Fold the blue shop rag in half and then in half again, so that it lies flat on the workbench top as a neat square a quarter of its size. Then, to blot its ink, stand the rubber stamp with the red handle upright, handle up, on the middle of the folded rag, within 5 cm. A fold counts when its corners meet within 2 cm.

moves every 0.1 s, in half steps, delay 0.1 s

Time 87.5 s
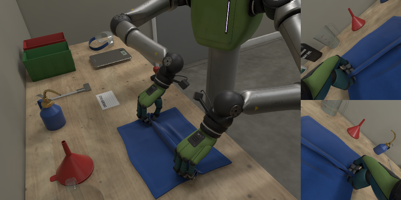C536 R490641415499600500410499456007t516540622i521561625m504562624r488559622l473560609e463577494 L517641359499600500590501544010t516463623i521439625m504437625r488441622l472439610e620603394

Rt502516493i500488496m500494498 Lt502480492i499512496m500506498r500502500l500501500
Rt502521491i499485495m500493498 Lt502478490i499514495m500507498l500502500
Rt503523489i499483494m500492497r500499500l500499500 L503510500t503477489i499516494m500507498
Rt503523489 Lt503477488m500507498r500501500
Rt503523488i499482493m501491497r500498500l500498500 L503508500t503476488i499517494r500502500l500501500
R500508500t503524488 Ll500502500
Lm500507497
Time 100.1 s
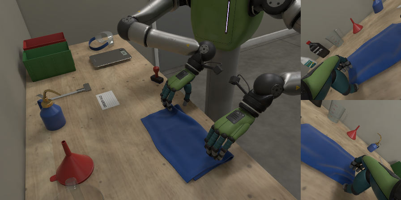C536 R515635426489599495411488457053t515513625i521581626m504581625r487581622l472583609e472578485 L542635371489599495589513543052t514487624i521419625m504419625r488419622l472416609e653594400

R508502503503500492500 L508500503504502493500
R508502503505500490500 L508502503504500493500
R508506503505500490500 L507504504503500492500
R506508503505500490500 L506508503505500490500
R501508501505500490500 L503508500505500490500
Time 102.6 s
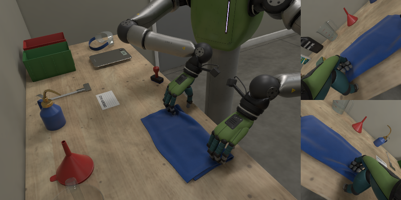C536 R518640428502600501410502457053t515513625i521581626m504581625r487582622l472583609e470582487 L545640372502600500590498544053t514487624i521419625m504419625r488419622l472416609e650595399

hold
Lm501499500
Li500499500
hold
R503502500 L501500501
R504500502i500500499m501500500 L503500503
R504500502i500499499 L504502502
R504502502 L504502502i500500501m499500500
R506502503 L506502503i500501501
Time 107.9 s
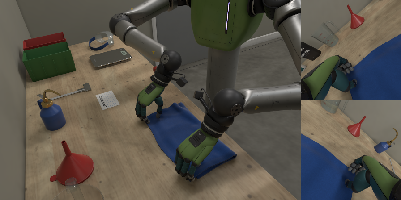C536 R491641416504600502410505457028t515526624i521568625m504569625r488569622l472571609e462577496 L519640359505600502590495543028t515474624i521431625m504431626r488431622l472428609e619603394

hold
Rt500499501
Rm500500501 L500506500
hold
Rt500501500 Lt500501500r500501500l500501500
Rt500503500i500499500m500499500r500495500l500495500 Lt500499500r500504500l500505500
Rt501508498i500496499m500498499r500493500l500493500 Lt501491498i500503499m500501500
Rt501511497i500494499m500497499 Lt501483496i500507499m500503500
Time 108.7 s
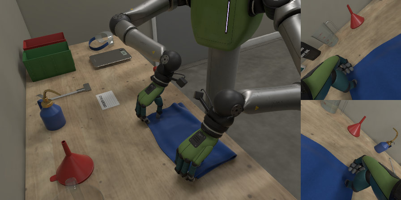C536 R491641416504600502410505457027t515526625i521568625m504568625r488567622l472569610e462577495 L519641359504600502590495543028t515474624i521432625m504431625r488433622l472431609e619604394

Rt501509498i500496499 L501506501t502480494i500510498m500505499r500502500
Rt501511497i500495499m500497499 Lt502477491i499513497m500507498r500502500l501502500
Rt501511496i500494498m500497499r500499500l500499500 L501506499t502484494m500506498r500503500l501503500
R500504500t501509498i500495499 Lt501493497i500507498m500504499r500503500l500504500
R500504500t500504499m500498500r500498500l500498500 Lt500497500i500505499m500502501r500503500
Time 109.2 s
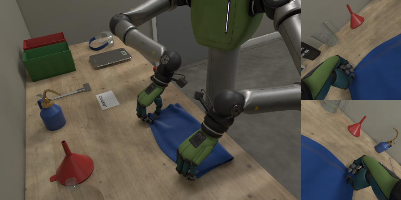C536 R491641416504600502410505457006t516541621i521560623m504563624r488562621l472564609e462577496 L519641359504600502590495543001t516455619i520439624m504438623r488437622l473435609e619604394

R500504500t500500501i500499501m500499501 Lt500501501i500503499m500501501r500503500l500503500
Rt500498501r500498500l500498500 L500506500t499504502i500502500m500500501
Rt499497502i500500501r500498500l500498500 Lt499505502i500501500r500502500l500502500
R501506501t499496502r500498500l500498500 Lt499506503i500500501m500499501
Rr500498500l500498500
R501504501t499496501r500498500l500498500 Lt500505502r500501500
Rt500501500i500498500m500498501 Lt500499500i500502500m500501501r500502500l500502500
Rt500503499i500497499m500498500 L501506501t500497499i500503499m500502500
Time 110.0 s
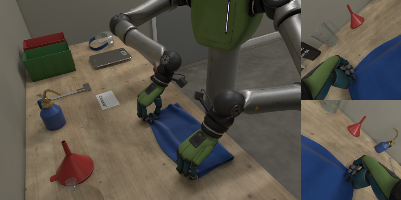C536 R491641416504600502410505457007t516538623i521560625m504562624r488558622l472559609e462577496 L519641359504600502590495543005t515460622i521440625m504439624r488442622l472440609e619604394

Rt501510497i500494498m500496499r500499500 Lt501491497i500506498m500503499
Rt502515494i500491497m500495498r500499500l500499500 Lt502487495i500508497m500504498r500501500
R500506500t503522490i499488495m500493498 Lt503480491i499512496m500506498
Rt503522489i499487495m500494498r500499500l500499500 Lt503478489i499513495
R500504500t503523488i499486494m500494498r500499500l500499500 Lt503477488i499514494m501506498r500501500l500501500
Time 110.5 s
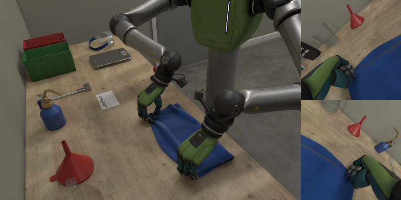C536 R491641416504600502410505457000t516543622i521557624m504557624r488556621l472558609e462577495 L519641359504600502590495543000t516457622i521442624m504443624r488443622l472442609e619604394

Rt503524488i499485494r500498500l500498500 Lt503477488i499515494m501506498r500502500l500502500
Lt503477488
Rm501494498 Li499516494m500506498
Rt504524488i500484494r500499500l500499500 Lt504476488i500516494
Ri500483494 Lr500501500l501501500
Rm500493497r500499500l500499500 L501506499i500517493m500507497
Rt504525487r500499500 Lt504476487
Ri501483493l500499500
R499502501r500499500 L501502499
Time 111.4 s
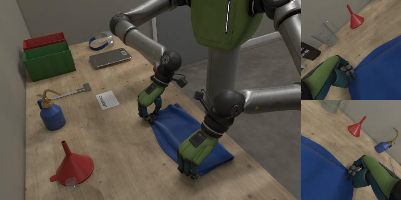C536 R491641416504600502410505456000t515544622i519557625m504556624r488553622l473555609e462577495 L519641359504600502590495543000t515456622i521442625m504444624r488446622l473444609e619604394

R499498501 L501498499
R500492500t503525487i498483493l500499500 L501494499
R501488499m501493497 L500488500r500501500
R503484500 L501482501
R501482501r500499500 L503480500
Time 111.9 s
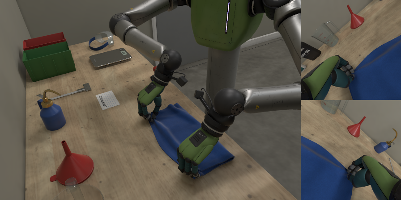C536 R491639416504600503410505457000t517544622i523557625m504555624r488552622l473554609e462576495 L520639359505600503590495543000t515456622i520442625m504444624r488447622l473444609e619603393

R501480501t502525487 L503480500
R504480502 L503482500
R504482502i497482493 L504484502
R504484502m500493497 L506484503
R503486503t502526486l500499500 L506484503
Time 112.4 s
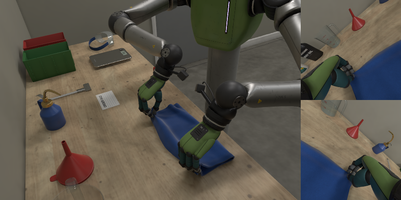C536 R492634417504600502410505457000t517544622i523557625m505555624r488552622l473554609e461574495 L521634359505600502590495543000t515456622i520442625m504444624r488447622l473444609e620601393

R504488502m500493497 L504486502
R503492500i498482492r500499500 L501492501
R503496500m500493497
hold
L500500500
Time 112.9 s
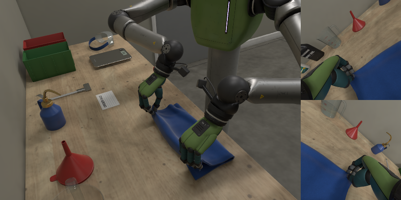C536 R493632417504600502410505457000t518544622i525556625m504554624r488551622l473553609e461573495 L521632360505600502590495543000t515456622i520442625m504444624r488447622l473444609e620601392

Rt502527486m501493497
Rl500499500
hold
R501502501i495482492 L503502500
R504506502 L504506502
R506510503 L506510503
R507512502 L508512503
R507514502 L507514502
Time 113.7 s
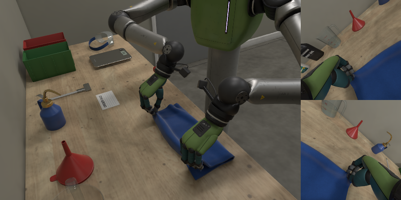C536 R494633418504600503410505457000t517545623i524557626m504554624r488551622l473552609e462575495 L522633360505600503590495543000t515456622i520442625m504444624r488447622l473444609e622601393

R504518502 L503516500
R500518500e500502500 L500518500
R496518498 L497518500
R493514496 L493516498
R489512494 L489512497
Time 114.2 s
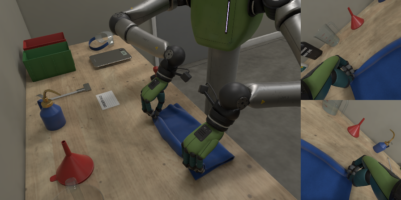C536 R494638418504600503410505456000t517545623i524557626m504554624r488551622l473552609e462576495 L523638360505600503590495543000t515456622i520442625m504444624r488447622l473444609e622603394

R489510494 L489508494
R490506495 L490506495
R493504498t501522488i496484493m500494497r500501500l500501500 L494504497t503479490i500515495m501505498r500499500
Rt499508496i497493497m500500499r500505500l500505500 L497502497t501493497i500507498m501501500r500495500l499496501
Rt498492501i498502500m500506501r500508500l500507500 Lt500507502i500499500m500496501r500492500l500493500
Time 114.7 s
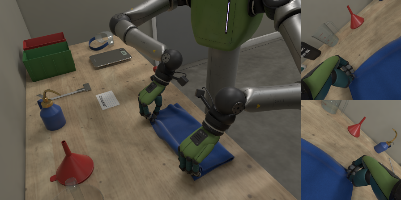C536 R492640416504600503410505457000t517545622i522557626m504554624r488551621l473553609e462577495 L520640359505600503590495543000t516456622i521442625m504444624r488447622l473444609e619603394

Rt499488502i499504500m500508501r500508500l500510500 Lt499511502i499496500m500495501r500492500l500493500
Rt499487502i499504500m500507501r500507500 Lt499513503m500495501l500495500
Rl500505500 Lt500511502i500497501
Rt500497500i500501500m500501500 Lt500505501m500499500
Rm500499500r500501500 Lt501500500
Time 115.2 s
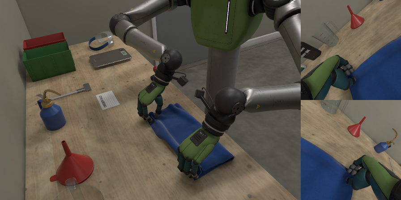C536 R492640416504600503410505457016t515531624i521562626m504563625r488561621l473563609e462577495 L520640359505600503590495543016t515470625i521438625m504438625r488438622l472436609e619603394

R499498499t500495500i500505500m500505500r500506500l500506500 L500498500t500504500i500495500m500495500r500494500l500494500
R499496499m500504500l500505500 L500496500t500503500r500495500l500495500
R500492500t500494500i500506500m500505500r500506500l500506500 L500492500t500504500i500495500m500495500r500495500l500495500
R500488500t500493500i500507500m500507500r500507500l500507500 L500490500t500507500i500493500m500493500r500493500l500493500
R500484500t500494500r500506500 L500484500m500494500
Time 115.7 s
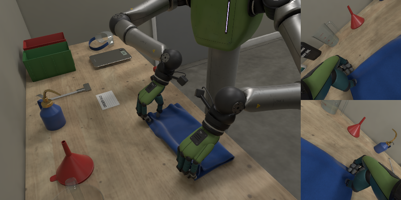C536 R492638416504600503410505457026t515526624i521567626m504567625r488568621l473570609e462576495 L520638359505600503590495543025t515473625i521433626m504433625r488432622l472431609e619603394

R500478500 L500476500
R500474500 L500472500
R499472499 L499472499
R497480497 L497480500
R499492499
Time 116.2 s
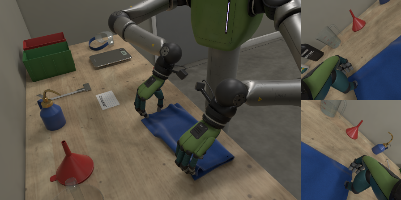C536 R491632416504600502410505457036t515521624i521572626m504573625r488573621l473575609e461573495 L520632359505600502590495543036t515479625i521428626m504428625r488427622l472425609e618601392

hold
hold
R500500500500494500500 L499502501
R499498499500486500500 L496506504500500497500
R496498498499482499500e490488512 L493508507
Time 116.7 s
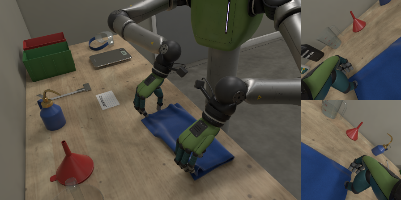C536 R491631416504600503412505452036t515521624i521572626m504573625r488573621l473575609e460573496 L520632359506600503590494543036t515479625i521428626m504428625r488427622l472425609e618601392

R494498497499480499500 L493508507501500499500
R494498497499478501500 L494508508501500499500
R497500497499476501500t500501500i500499500r500499500 L495508510500500497500
R496500498500474500500m500499500 L497508511500500497500
R494500497500472500500 L500508511500500497500
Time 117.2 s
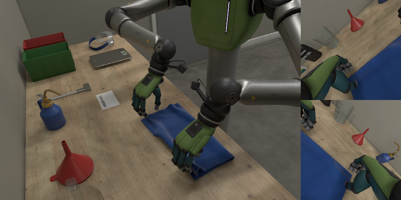C536 R490631415503600503425505434036t515522624i521572626m504573625r488573621l473575609e457571501 L518634362508600503590492543036t515479625i521428626m504428625r488427622l472425609e616602393

R494498497497472500500 L502506511
R494498497497472500500i500499500r500499500l500499500 L508504512
R494498497497470500500t500501500 L511504512
R494500497500468500500t501500500e488490519 L514502512
R494500497500468500500t500501500m500499500 L515502510
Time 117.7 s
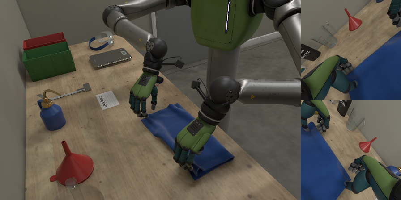C536 R488631414502600503447504416034t515522624i521571626m504572625r488572621l473574609e454570506 L520636365508600503590491543036t515479625i521428626m504428625r488427622l472425609e619603393

R493500496497468500500t500499500m500499500r500499500l500499500 L515502508
R496502496497468500500t500504500i500497500 L514504506
R494502497497468500500t500501500i500499500m500499500 L512504508
R494502497497468500500t500503500i500498500l500499500 L512504508
R494502497500470500500t500499500i500501500 L513504505
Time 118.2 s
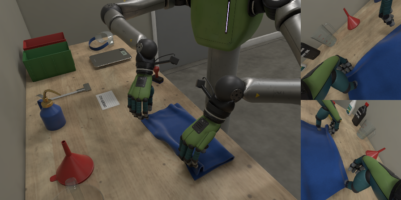C536 R487631413501600501475502403030t515524624i521569626m504570625r488571621l473573609e451569511 L524636367508600503590491543036t515479625i521428626m504428625r488427622l472425609e623603394

R496502496500470500500e494490508 L511506503
R496502496497470500500t499500500m500499500r500499500 L510506505
R494504497497472500500t500501500 L507504504
R496504496500472500500t500501500 L506502503
R497504497500474500500 L504494502
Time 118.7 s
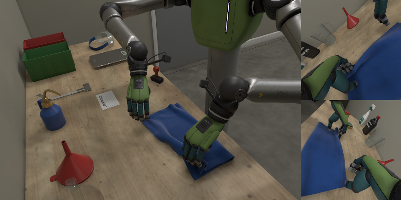C536 R486632412501600501503501400030t515524624i521570626m504569625r488570621l473572609e450568513 L526638368508600503590491543036t515479625i521427626m504428625r488427622l472425609e626603394

R497504497500476500500i500499500l500499500 L503484500
R496504498500478500500 L499474496
R497502497497478500500 L496470490
R497502497497482500500 L491472484
R497502497500486500500 L487474480
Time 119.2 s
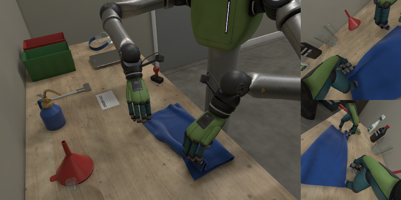C536 R485633412500600500523500403030t515524624i521569626m504569625r488570621l473572609e450569514 L526631366508600503590491543036t515479625i521427626m504428625r488427622l472425609e624601393

R499502499500490500500 L492486486
Re500494500
hold
hold
L499502493
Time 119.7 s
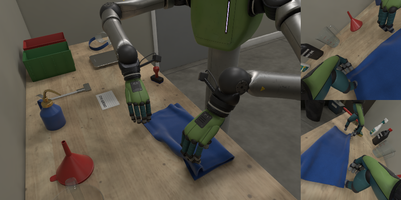C536 R485633411500600500528500404030t515524624i521569626m504569625r488570621l473572609e450569513 L525629365508600503590491543036t515479625i521427626m504428625r488427622l472425609e622600392

L498504486500500503500
L497506479
L498508477500500503500
L497512479498500504500
L498516483
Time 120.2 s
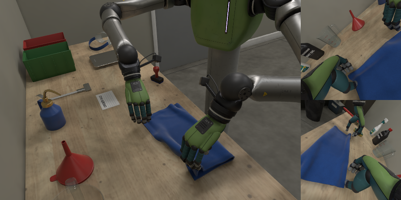C536 R485633411500600500528500404030t515524624i521569626m504569625r488570621l473572609e450569513 L524631359506600503590494543036t515479625i521427626m504428625r488427622l472425609e622600392

L499522487
L499524490
L502524496
L503522500
L504520502
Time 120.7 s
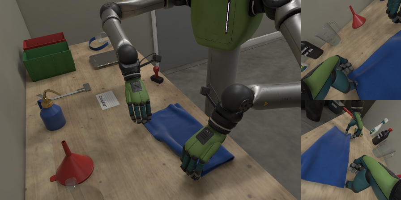C536 R485633411500600500527500404030t515524624i521569626m504569625r488570621l473572609e450569513 L524637357505600503590494543036t515479625i521427626m504428625r488427622l472425609e622602393

L503518500
hold
hold
L501500501
hold
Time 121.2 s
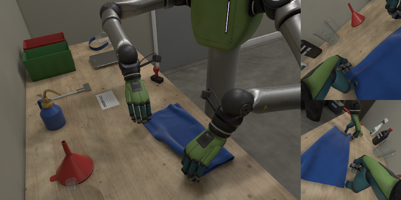C536 R485633411500600500527500404030t515524624i521569626m504569625r488570621l473572609e450569513 L524640357505600503590494543036t515479625i521427626m504428625r488427622l472425609e622603394

L500500500
L500502500
L500506500
L500506500
L500506500
L500506500
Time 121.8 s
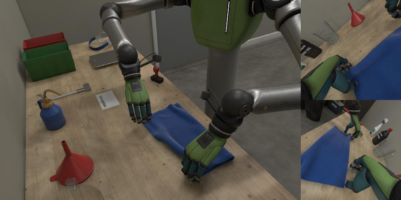C536 R485633411500600500527500404030t515524624i521569626m504569625r488570621l473572609e450569513 L524640357505600503590494543036t515479625i521428626m504428625r488427622l472425609e623603394

hold
Lm500499500
L501504501500500500500t500502499i500498499m500498500r500499500l500498500
Lt500503499i500496499m500496500r500497500l500497500
Lt500504500i500495500m500496501
L500504500m500496500
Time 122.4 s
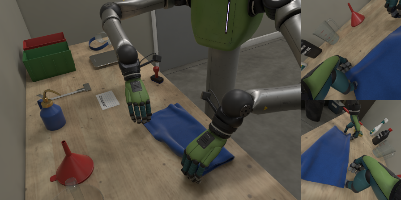C536 R485633411500600500527500404030t515524624i521569626m504569625r488570621l473572609e450569513 L524641357505600502590494543040t515480624i521425625m504426625r488425622l472423609e623603394

Lt501506501i500495501m500493501r500497500l500497500
L500504500t501506500i500498500
Lt501506500m499493501
Lt500505500i500501500
Lt500507500i500498500m499492501r500497500l501497500
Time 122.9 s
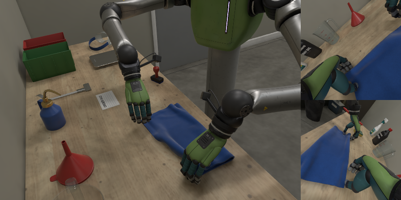C536 R485633411500600500527500404030t515524624i521569626m504569625r488570621l473572609e450569513 L524641357505600502590494543048t515485624i521422625m504422625r488422622l472420609e623603394

Lm500492501
L501506501t500506500i500497500m500491501r500497500l500497500
Lt500506500i500497500m500490500r500497500l500497500
L500504500
L500504500m500491501
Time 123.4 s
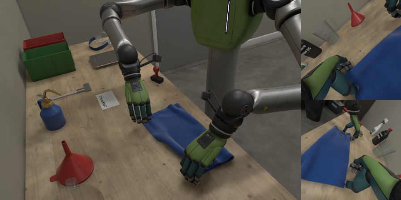C536 R485633411500600500527500404030t515524624i521569626m504569625r488570621l473572609e450569513 L524641358505600502590495543059t515491624i521418625m504417624r488417622l472415609e623604394

Lt500505500i500497500m500490501r500497500l500497500
hold
Lt500505500i500496500m500490501r500496500l500497500
Lt500505500i500497500m500491501r500497500l500498500
Lt500506500i500496500m500490501r500496500l500497499
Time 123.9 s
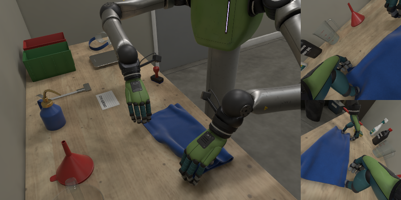C536 R485633412500600500527500404030t515524624i521569626m504569625r488570621l473572609e450569513 L524641358505600502590495543069t515496624i521414625m504411625r488413622l472411609e623604394

Li500496500m500491500r500496500l500497499
L501504501l500497499
Li500499500
Lt500496500i500503500m500500501r500504500l500503501
Lt500489500i500506500m500504500r500505500l500504501
Lt501482500i500509500m500506500
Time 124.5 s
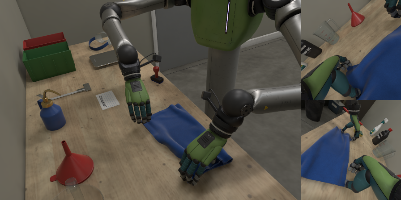C536 R485633411500600500527500404030t515524624i521569626m504569625r488570621l473572609e450569513 L525641358505600502590495543075t515499624i521411625m504406625r488411622l472410609e623603394

Lt501484500i500509500m500507500r500503500l500503500
Lt500490500i500507500m500507500r500505500l500505500
Lt500496500i500505500m500507501r500508500l500508500
Li500504500m500507501r500509500l500508500
Lt499500500r500507500l500506500
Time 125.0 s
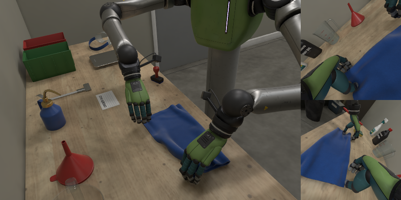C536 R485633411500600500527500404030t515524624i521569626m504569625r488570621l473572609e450569513 L525641358505600502590495543050t516483624i521422625m504415625r488420622l472419610e623603394

Li500502500m500504500r500505500l500504500
Li500502500m500503500r500504499l500503500
L500500500500500500500l500503500
L500498500m500502500r500502500
L501494499i500501500m500502500r500502500l500502500
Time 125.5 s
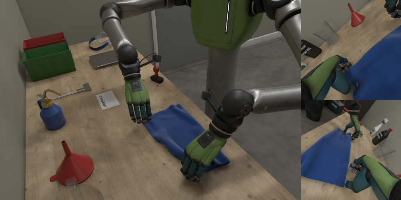C536 R485633411500600500527500404030t515524624i521569626m504569625r488570621l473572609e450569513 L524640358505600502590495543046t515483624i521425625m504421625r488428621l472425609e623603394

L501488499i500501500
L500482500l500502500
L500478500t500503500i500495500m500498500r500491500l500491500
L500478500t500509500i500489500m500492500r500487500l500485500
L500478500t500513500i500485500m500488500r500485501l501484499
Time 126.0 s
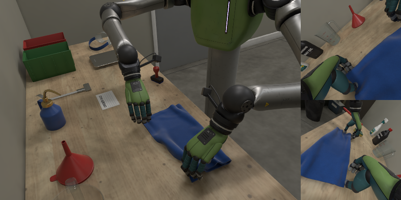C536 R485633411500600500527500404030t515524624i521569626m504569625r488570621l473572609e450569513 L525636358505600502590495543047t515484624i521423625m504421625r488425622l472422610e623602393

L500476500r500488500
L500478500
L500480500l500498499
L500482500
L500484500r500499500l500499500
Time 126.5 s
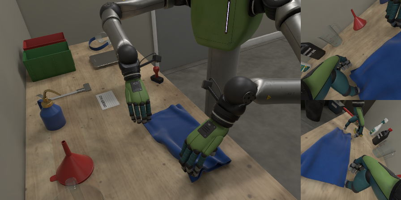C536 R485633411500600500527500404030t515524624i521569626m504569625r488570621l473572609e450569513 L525630358505600502590495543071t515496624i521410625m504410625r488410622l473410608e623600392

L500490500l500501501
Ll500501501
Ll500499500
hold
Lt500499500i500501500m500501500r500501500l500501500
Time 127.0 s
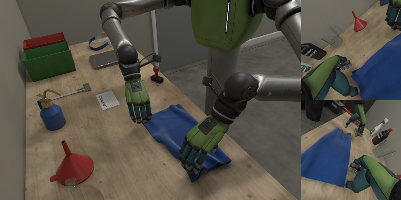C536 R485633411500600500527500404030t515524624i521569626m504569625r488570621l473572609e450569513 L525629358505600502590495543071t515497624i521410625m504410625r488409622l473409609e622599392

R500502500 L497502500t500498500r500503500
R500506500 L496506501t501491500i500505500m500502500r500506500l500504501
R499508501 L493510501500500503500t500497500i500503500m500503500r500503500l500504500
R499508501 L493512501498500504500t500495500i500506500m500506500r500506500l500506500
R499510501 L494514500497500506500t500496500i500505500m500511500r500505500l500505500
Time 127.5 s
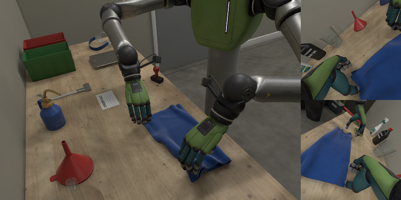C536 R484634412500600500527500404030t515524624i521569626m504569625r488570621l473572609e450570513 L524630358504600502590496543063t515491624i521414625m504413625r488414622l473414609e622601393

R500512500 L496516501t500495500i500506500m500511500r500506500l500505500
R500512500 L496518501498500504500t500491500i500505500m500505500r500505500l500505500
R500512500 L496522501t500496500i500505500m500505500r500505500l500505500
R500510500 L497520500499500501500t500497500i500505500r500505500l500504500
R499510501 L497518500t500497500i500505500r500504500
